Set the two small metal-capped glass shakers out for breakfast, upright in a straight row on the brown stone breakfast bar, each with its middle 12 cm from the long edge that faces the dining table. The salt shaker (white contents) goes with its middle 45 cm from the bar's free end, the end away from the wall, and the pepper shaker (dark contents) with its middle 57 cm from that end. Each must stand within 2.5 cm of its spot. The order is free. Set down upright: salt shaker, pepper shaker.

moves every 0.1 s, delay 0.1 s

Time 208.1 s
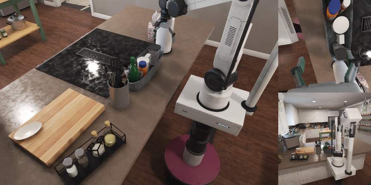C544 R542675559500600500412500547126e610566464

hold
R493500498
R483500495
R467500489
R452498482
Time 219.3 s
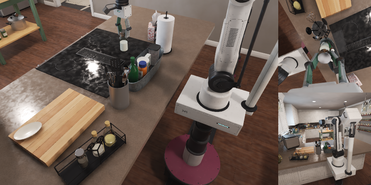C544 R483634506500600499426501567038e604566465

R539517582
R541519581
R543521579
R546521577
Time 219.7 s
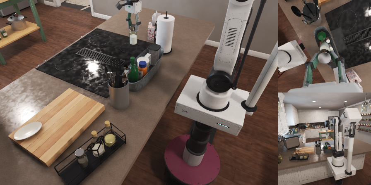C544 R496640532500600499426501567038e605566467

R549522575
R553521573
R556521571
R559520568
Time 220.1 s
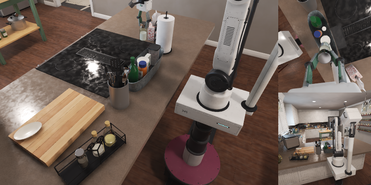C544 R510646553500600499426500567038e605566468

R562520565
R565520563
R567520561
R568520560
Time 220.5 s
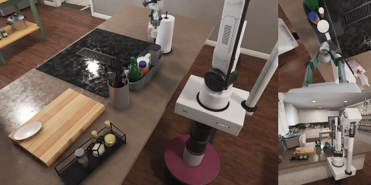C544 R530652573500600499426500567038e604567472

R569519559
R569519559
R568519559
R567520561
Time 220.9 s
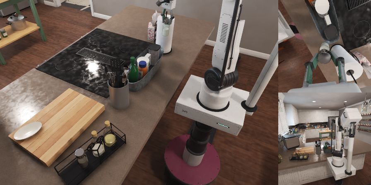C544 R552659592500600499426500567038e604567478

R566520562
R564520564
R562521566
R560522568
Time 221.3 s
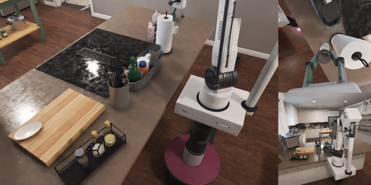C544 R573665611500600499426500567038e604570491

R558523570
R556525571
R554526572
R552528572
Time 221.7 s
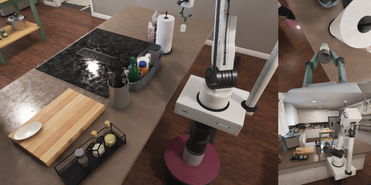C544 R591672633500600499426501567038e605576509

R551530572
R550533572
R549536572
R547540571
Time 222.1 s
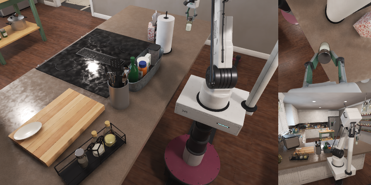C544 R607682656500600499426501567038e609588530

R545544569
R542549565
R538554560
R531558548
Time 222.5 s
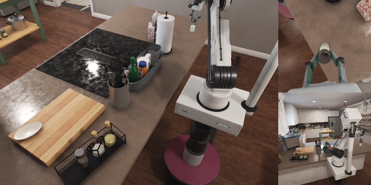C544 R624698680500600499426501567038e616614554

R522558535
R512551520
R505540510
R501529504
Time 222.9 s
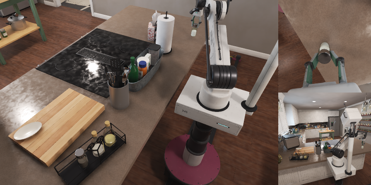C544 R629713688500600500426500567038e619627562

R500520501
R500512500
hold
hold
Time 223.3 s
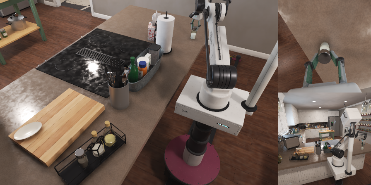C544 R629720689500600500426500567038e619631564

hold
R499500500500500500526
R499499500
hold
R500499500
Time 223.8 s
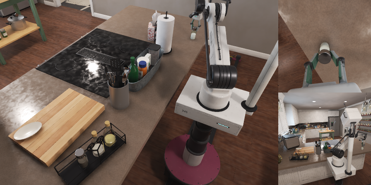C544 R629720689500600500426500567053e619631564

hold
hold
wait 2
R500489500
R500475500
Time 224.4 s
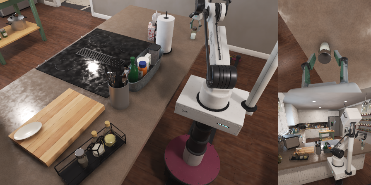C544 R629720689500600500426500567065e619631564

R497457497
R493443491
R482434479
R472430466
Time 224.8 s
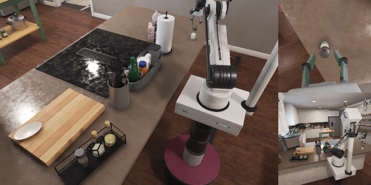C544 R628709688500600500426500567065e619626562

R462432454
R455437445
R450443440
R448449436
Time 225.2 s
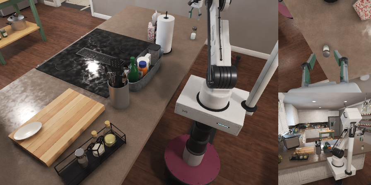C544 R618687675500600500426500567064e614606549

R446454434500500500500
R444459433
R442463432
R441467431500500500500
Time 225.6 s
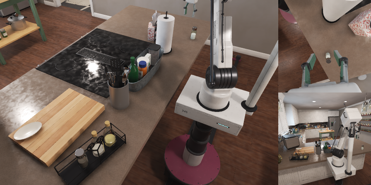C544 R601671655501600501426500567065e608587528

R440472430
R439477429500500499500
R437482428
R436486428500500499500
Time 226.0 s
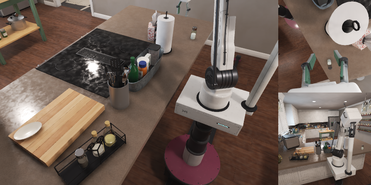C544 R582661632501600502426500567064e603576508

R436490428501500499500
R436493428
R435495428501500499500
R435497428
